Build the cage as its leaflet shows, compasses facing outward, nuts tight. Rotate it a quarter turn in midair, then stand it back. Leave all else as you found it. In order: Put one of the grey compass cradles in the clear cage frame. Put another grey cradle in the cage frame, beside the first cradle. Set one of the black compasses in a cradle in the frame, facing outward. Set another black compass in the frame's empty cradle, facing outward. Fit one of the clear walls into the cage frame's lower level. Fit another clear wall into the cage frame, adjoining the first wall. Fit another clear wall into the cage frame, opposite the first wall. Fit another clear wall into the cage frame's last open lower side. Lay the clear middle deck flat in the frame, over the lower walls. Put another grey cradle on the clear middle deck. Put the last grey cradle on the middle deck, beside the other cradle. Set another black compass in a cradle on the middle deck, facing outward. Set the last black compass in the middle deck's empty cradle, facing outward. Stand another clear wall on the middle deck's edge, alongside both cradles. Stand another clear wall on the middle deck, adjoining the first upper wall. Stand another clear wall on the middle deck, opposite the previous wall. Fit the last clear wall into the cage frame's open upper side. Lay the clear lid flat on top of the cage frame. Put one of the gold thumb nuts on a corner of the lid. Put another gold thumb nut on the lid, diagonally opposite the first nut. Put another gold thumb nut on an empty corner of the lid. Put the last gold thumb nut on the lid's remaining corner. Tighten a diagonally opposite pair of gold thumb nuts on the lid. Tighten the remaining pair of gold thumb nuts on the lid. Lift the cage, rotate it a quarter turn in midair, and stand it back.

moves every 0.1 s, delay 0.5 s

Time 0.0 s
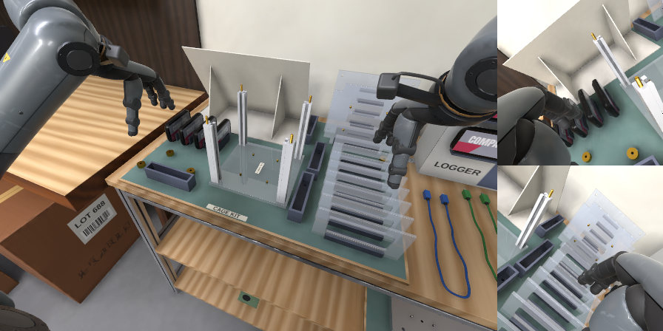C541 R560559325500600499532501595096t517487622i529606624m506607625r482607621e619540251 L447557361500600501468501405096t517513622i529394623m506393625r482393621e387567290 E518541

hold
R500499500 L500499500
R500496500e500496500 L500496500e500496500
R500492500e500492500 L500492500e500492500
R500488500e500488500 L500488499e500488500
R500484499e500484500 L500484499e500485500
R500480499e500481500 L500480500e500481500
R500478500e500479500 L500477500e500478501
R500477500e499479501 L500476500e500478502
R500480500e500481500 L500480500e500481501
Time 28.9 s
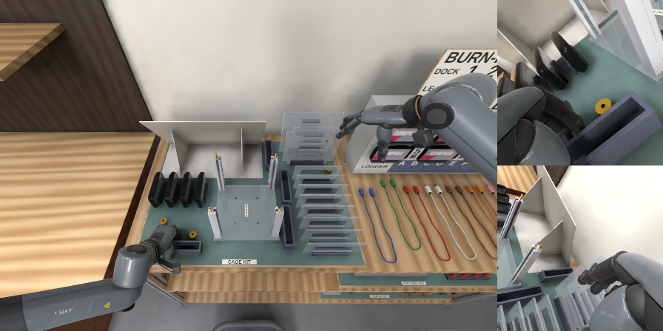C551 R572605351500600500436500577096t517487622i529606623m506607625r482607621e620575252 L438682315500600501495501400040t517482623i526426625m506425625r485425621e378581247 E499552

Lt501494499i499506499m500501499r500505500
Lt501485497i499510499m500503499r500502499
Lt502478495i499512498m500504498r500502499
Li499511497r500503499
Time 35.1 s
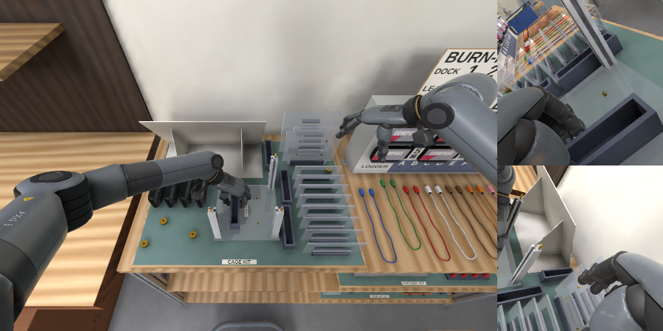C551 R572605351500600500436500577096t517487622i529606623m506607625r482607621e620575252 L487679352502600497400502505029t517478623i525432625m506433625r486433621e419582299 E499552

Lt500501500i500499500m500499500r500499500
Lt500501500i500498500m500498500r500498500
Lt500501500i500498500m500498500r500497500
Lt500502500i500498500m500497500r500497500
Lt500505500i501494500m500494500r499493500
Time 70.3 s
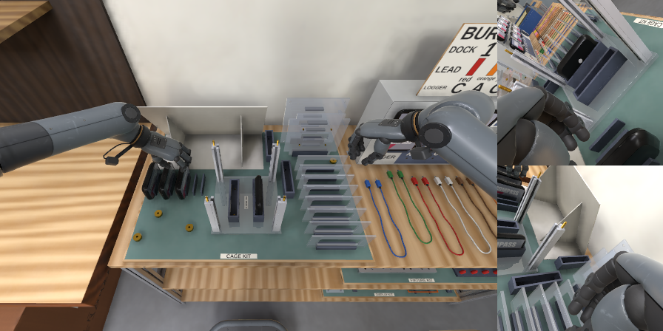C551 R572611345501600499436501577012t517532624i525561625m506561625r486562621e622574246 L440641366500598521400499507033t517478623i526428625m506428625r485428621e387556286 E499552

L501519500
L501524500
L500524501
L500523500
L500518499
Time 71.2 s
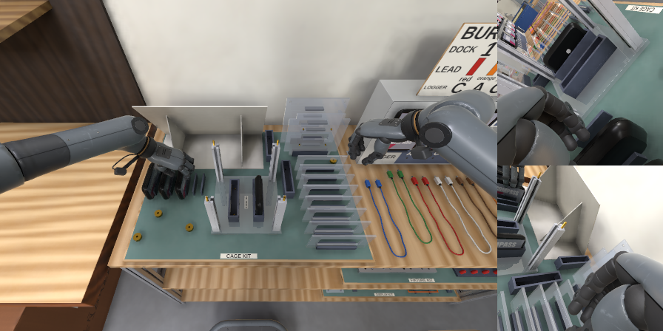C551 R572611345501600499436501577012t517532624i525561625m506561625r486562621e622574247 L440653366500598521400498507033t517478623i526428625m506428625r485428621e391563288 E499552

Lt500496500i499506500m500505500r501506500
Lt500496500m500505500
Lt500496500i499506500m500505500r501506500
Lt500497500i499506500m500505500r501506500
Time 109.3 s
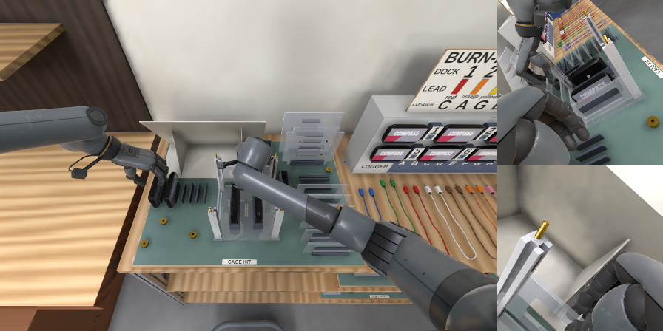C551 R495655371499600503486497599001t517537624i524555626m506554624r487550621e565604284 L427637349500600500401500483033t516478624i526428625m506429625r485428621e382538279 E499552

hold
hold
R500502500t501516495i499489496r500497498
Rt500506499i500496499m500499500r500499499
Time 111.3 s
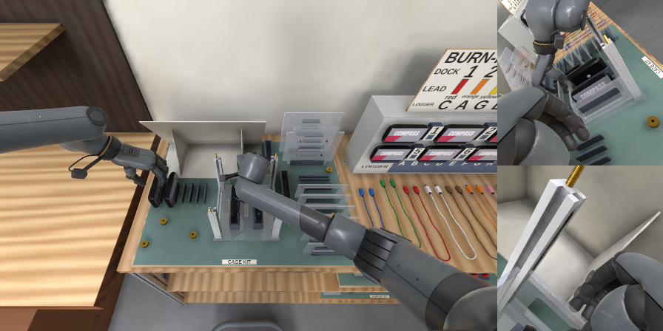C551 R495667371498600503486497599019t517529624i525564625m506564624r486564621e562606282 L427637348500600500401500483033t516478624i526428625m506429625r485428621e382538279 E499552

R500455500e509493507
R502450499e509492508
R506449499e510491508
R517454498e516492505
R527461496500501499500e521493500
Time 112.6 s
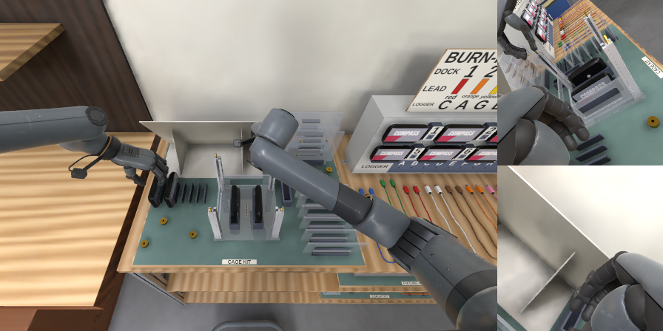C551 R509629369499600503487496599018t517529624i525564625m506564624r486564621e578600283 L427637349500600500401500483033t516478624i526428625m506429625r485428621e382538279 E499552

R548499493500501500500e531493480
R548499493500502500500
R541499495
R531499496
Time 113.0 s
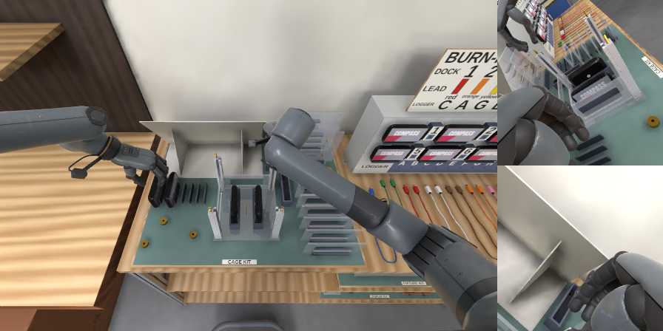C551 R517629368499600504488496599018t517529624i525564625m506564624r486564621e584600280 L427637348500600500401500483033t516478624i526428625m506429625r485428621e382538279 E499552

R522499497
R516499498
R517501498499501500500
R522503497
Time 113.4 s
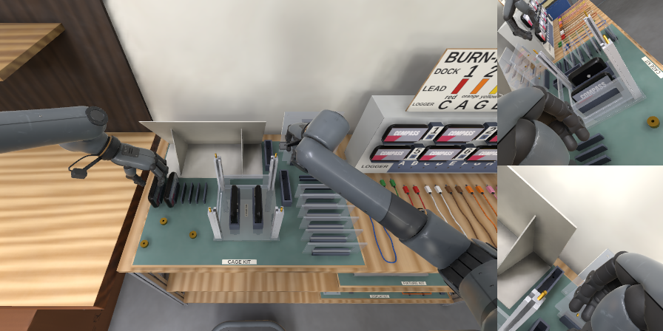C551 R536628365500600504490496599018t517529624i525564625m506564624r486564621e595598271 L426637349500600500401500483033t516478624i526428625m506429625r485428621e382538279 E499552

R530510496500501499500
R534519496
R528532496500501500500
R517541498
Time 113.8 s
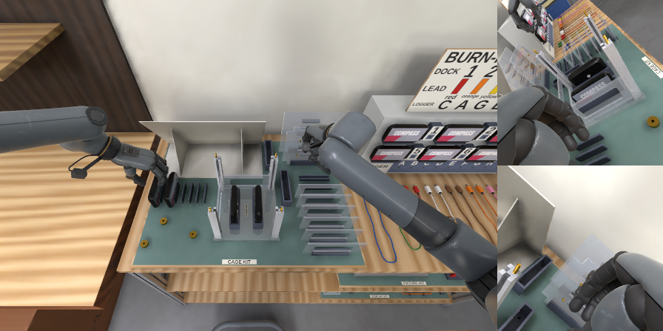C551 R547628364500600503490497599018t517529624i525564625m506564624r486564621e602596266 L427637348500600500401500483033t516478624i526428625m506429625r485428621e382538279 E499552

R507545499
R502543500e492510495
R500535499
R500524499
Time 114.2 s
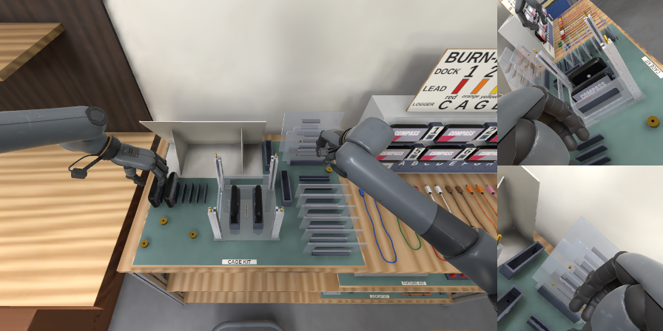C551 R559632362500600503491497600018t517529624i525564625m506564624r486564621e606594259 L427637349500600500401500483033t516478624i526428625m506429625r485428621e382538279 E499552

R500512499
R500504500
hold
hold
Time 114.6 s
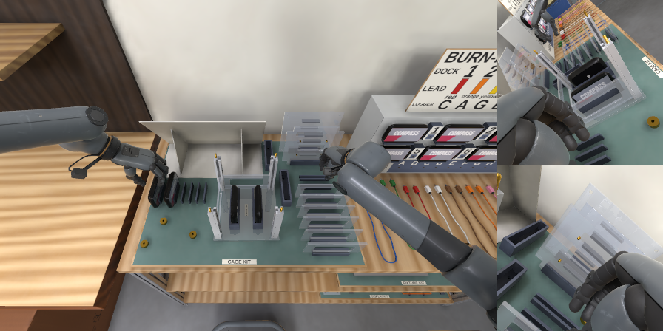C551 R563651362500600503492497600018t517529624i525564625m506564624r486564621e604598255 L427637348500600500401500483033t516478624i526428625m506429625r485428621e382538279 E499552

hold
hold
R500506500
R500514500
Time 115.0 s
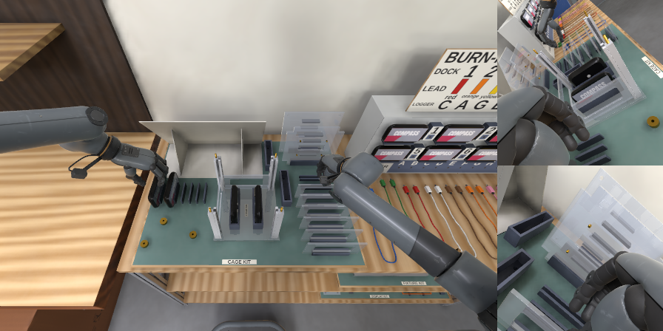C551 R563657362500600503492497600018t517529624i525564625m506564624r486564621e602600255 L427637349500600500401500483033t516478624i526428625m506429625r485428621e382538279 E499552

R499519500
R499520500
R500518500
R500514500
R500507499
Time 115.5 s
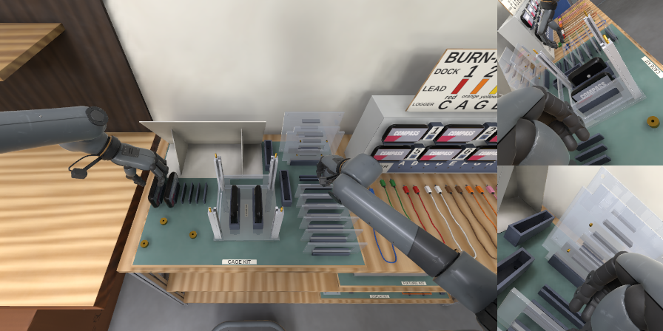C551 R563659362500600503492497600018t517529624i525564625m506564624r486564621e602601255 L427637349500600500401500483033t516478624i526428625m506429625r485428621e382538279 E499552

hold
R500500500
Rt500504500i500497500m500498500r500498500
Rt500506500i499495500m500495500r500495500
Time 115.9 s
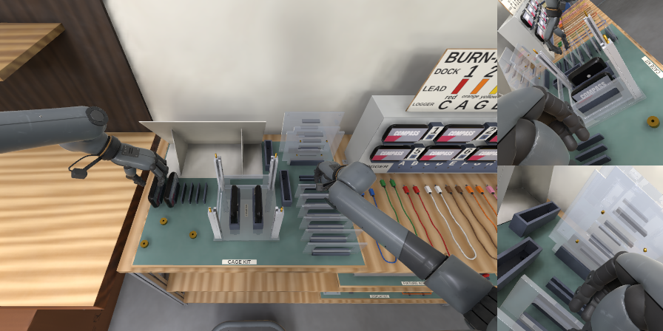C551 R563667362500600503492497600018t517529624i525564625m506564624r486564621e599603255 L427637348500600500401500483033t516478624i526428625m506429625r485428621e382538279 E499552

Rt500506500i499495500
Rt500505500i499494500m500495500r500495500
Rt500505500i499494500m500495500r500495500
Rt500505500i499494500m500495500r500495500
Rt500500499i500499499m500495500r500495500
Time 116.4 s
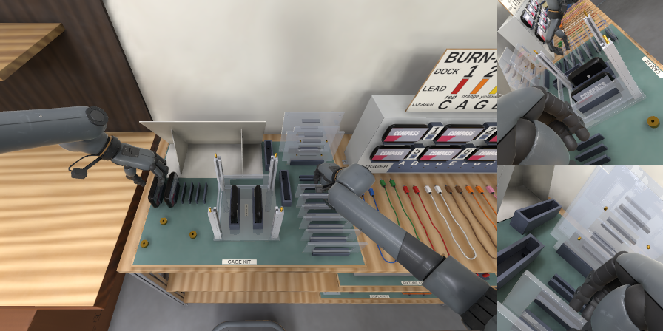C551 R563668362500600503492497600017t517530624i525564625m506564624r486564621e598604255 L427637349500600500401500483033t516478624i526428625m506429625r485428621e382538279 E499552

Rt500505498i500495498m500499499r501493500
Rt501513495i499492497m500498498
Rt502521493i499489496m500497498r500497499
Rt503523491i499488495m500496498r500496498
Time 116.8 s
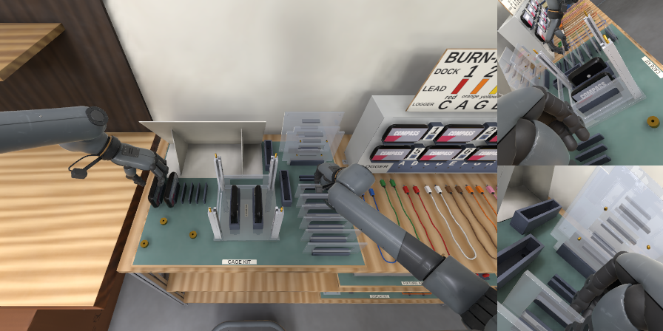C551 R563668362500600503492497600004t517536624i524557625m506557625r486557621e598604255 L427637349500600500401500483033t516478624i526428625m506429625r485428621e382538279 E499552

Rt503522492
hold
hold
hold
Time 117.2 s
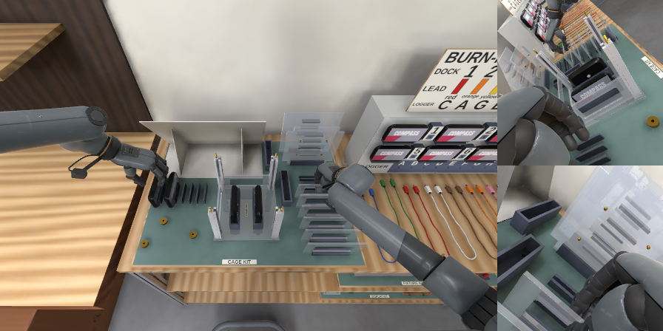C551 R563668362500600503492497600002t516536624i524555625m506554624r487552622e598604255 L427637348500600500401500483033t516478624i526428625m506429625r485428621e382538279 E499552

hold
R500488500
R500476500500499500500
R497464498500496500500
R492456496500491500500
R485457494500485500500e522476506
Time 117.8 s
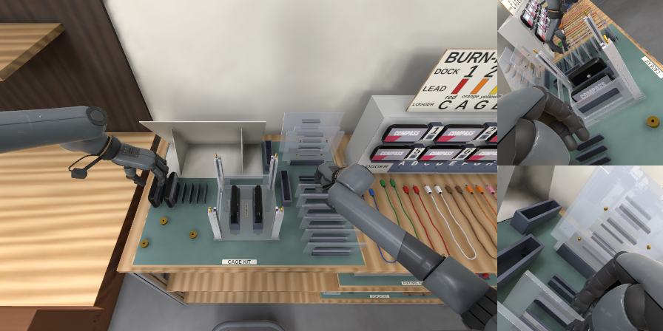C551 R563668362500600503492497600001t517538624i524555625m506554624r487552622e598604255 L427637349500600500401500483033t516478624i526428625m506429625r485428621e382538279 E499552

R480461492500479500500
R478467490500476500500
R477470490499476500500
R477472490499475500500
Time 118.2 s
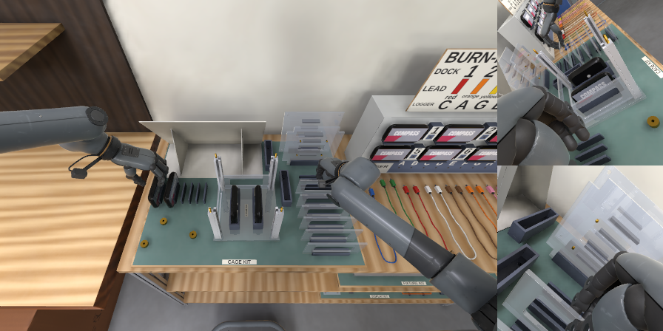C551 R562659362500600503489497599001t517538624i524555625m506554624r487552622e602601254 L427637348500600500401500483033t516478624i526428625m506429625r485428621e382538279 E499552

R477473491499475500500
R477473491499475501500
R478473491499476501500
R478473491500476500500r500495497
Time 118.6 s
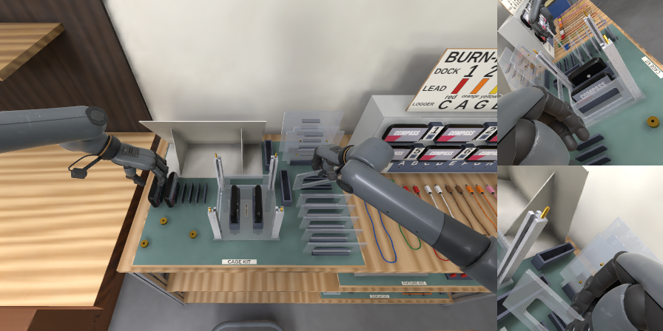C551 R555642358499600504462496592001t517538624i524555625m506554624r487552621e610590257 L427637349500600500401500483033t516478624i526428625m506429625r485428621e382538279 E499552

R478474491500475500500
R478474491499475500500
R478474491499475500500m500497499r500497498
R478474491499475500500
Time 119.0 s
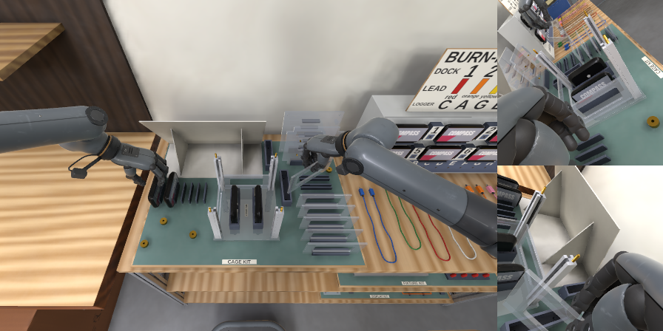C551 R545631354499600502431498573001t517538624i524555625m506554624r487552621e614580263 L427637349500600500401500483033t516478624i526428625m506429625r485428621e382538279 E499552

R478475491499476500500
R478478491499476500500
R479484492499477500500
R483501493499481500500
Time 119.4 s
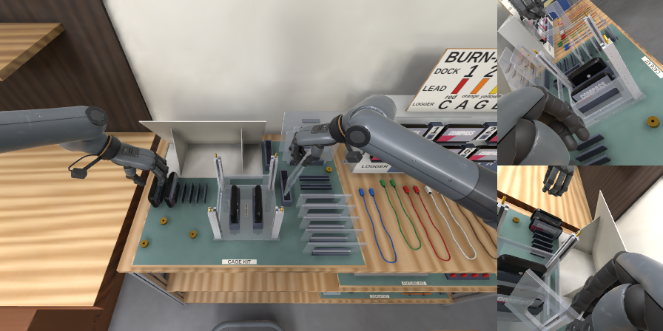C551 R536620350498600501410498543001t517538624i524556625m506554624r487551621e613575271 L427637349500600500401500483033t516478624i526428625m506429625r485428621e382538279 E499552

R488517495499487500500
R494523498
R499521499500498501500
R501513499
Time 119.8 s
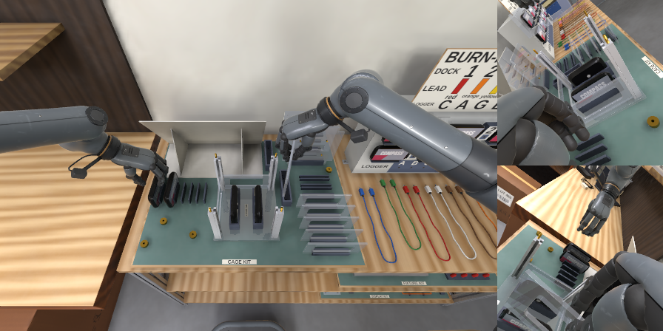C551 R526610346499600499400499508001t517538624i524556625m506554624r487552620e608573281 L427637348500600500401500483033t516478624i526428625m506429625r485428621e382538279 E499552

hold
hold
hold
R500504501499500499500
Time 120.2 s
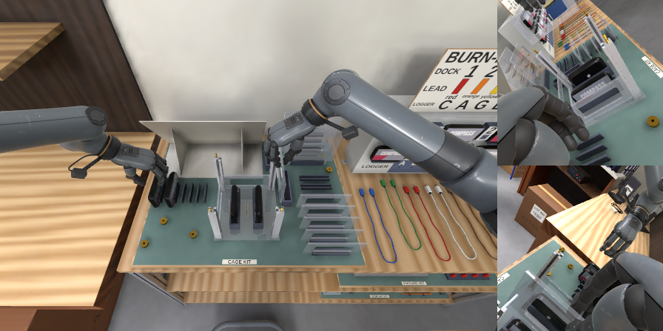C551 R521614344499600498401499487001t517538624i524556625m506554624r487552620e603575285 L427637348500600500401500483033t516478624i526428625m506429625r485428621e382538279 E499552

R501507501
R501506500
hold
hold
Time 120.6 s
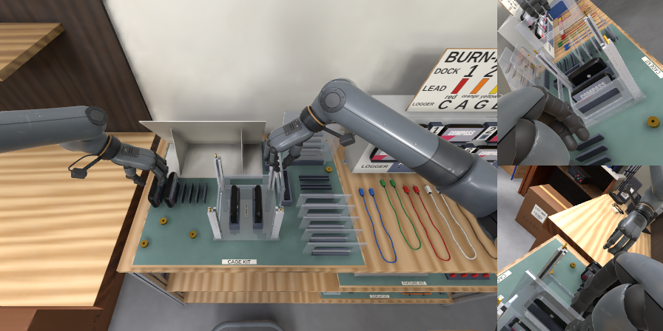C551 R521617344498600498401498486001t517538624i524556625m506554624r487552620e603577285 L427637349500600500401500483033t516478624i526428625m506429625r485428621e382538279 E499552

R499499500
hold
R500500500499500500500
R500500500
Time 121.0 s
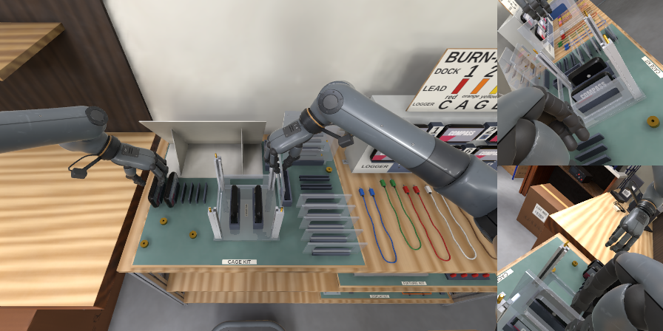C551 R521620344499600497401499487001t517538624i524556625m506554624r487552620e602577285 L427637348500600500401500483033t516478624i526428625m506429625r485428621e382538279 E499552

R500502500
R500504500
R500505499
R500505500
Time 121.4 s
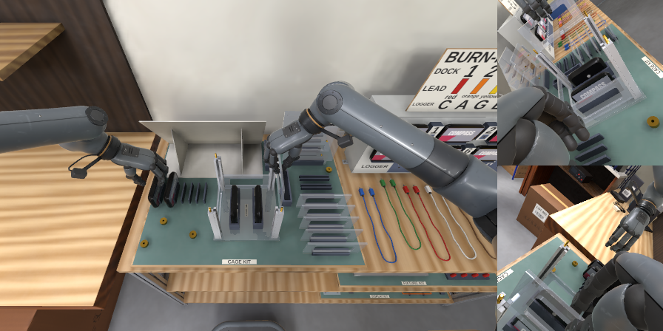C551 R521620344499600497401498487001t517538624i524556625m506554624r487552620e602577285 L427637349500600500401500483033t516478624i526428625m506429625r485428621e382538279 E499552

R500503500
hold
hold
R500511500
